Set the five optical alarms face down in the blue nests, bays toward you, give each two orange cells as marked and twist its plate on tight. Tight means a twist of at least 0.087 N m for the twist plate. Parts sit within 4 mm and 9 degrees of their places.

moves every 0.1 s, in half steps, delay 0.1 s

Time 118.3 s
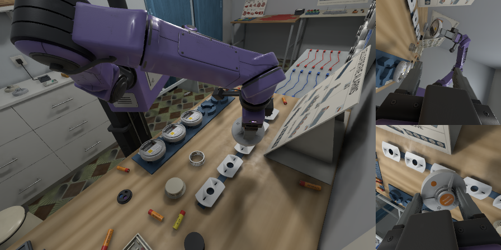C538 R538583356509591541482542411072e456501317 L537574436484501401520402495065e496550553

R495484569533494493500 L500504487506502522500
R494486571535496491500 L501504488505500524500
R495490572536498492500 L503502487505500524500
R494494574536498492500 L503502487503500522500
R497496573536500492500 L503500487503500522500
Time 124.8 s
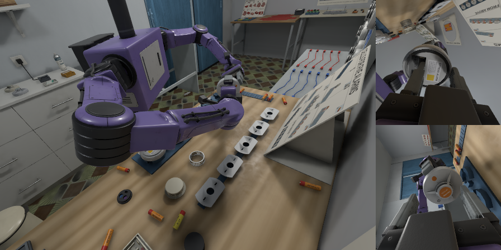C538 R532576405517515597501599485090e459537304 L540577415479500402585450482053e511549538

R485502405476500505500 L494504498511500499500
R479506396469498504500 L490506497518500496500
R478510387462496506500 L486508499526500495500
R482514383458496508500 L480510500533500493500
R481516377455496509500 L477512500540500490500
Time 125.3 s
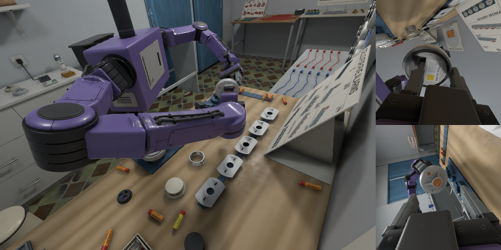C538 R529577386516532593498595468090e448534301 L538578415479512403584451476053e511545538

R480518371454498507500 L476514499543500490500
R478516367454498507500 L476512502545500491500
R481514364453498509500 L475512503545500491500
R480514366453496509500 L475512506545500491500
R480514366453496509500 L475512506546500490500
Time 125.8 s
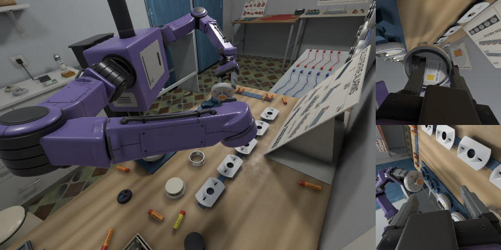C538 R525581357512563577494578437090e436533300 L532581414481544412581456461053e512523534

R483512368453496509500e483506499 L477512507547500491500
R484508367453498509500 L480512507547500491500
R484506367453498509500 L478512509546500490500
R481506367454496507500 L478512509545500491500
R478506367454496507500 L478512509545500491500
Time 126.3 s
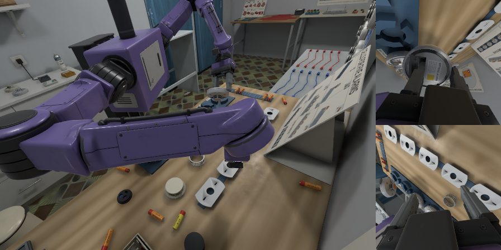C538 R522583332507583555492556417090e433534299 L528584415484569429579465449053e509504522

R477506366454496507500 L480512507545500491500
R477508366458496505500 L480512507546500490500
R476510368464496505500 L480510507546500490500e443432393
R476516370470494502500 L480510507546500490500
R476522370474494500500 L478510509545500491500
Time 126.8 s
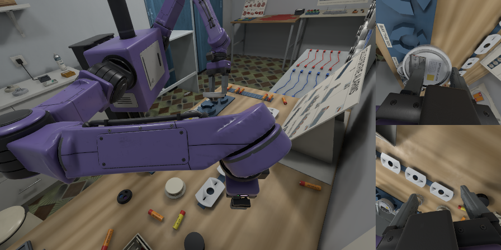C538 R517585305503595530493530405090e432534300 L524586416489588455577478440053e499485501

R478524372480492497500 L480510510545500491500
R476524370484492495500 L479508511545498491500
R475522372486490495500 L479508511543500490500
R474522374486490495500 L477508513540500490500
R478524385486492495500 L480512513533500493500e460498437
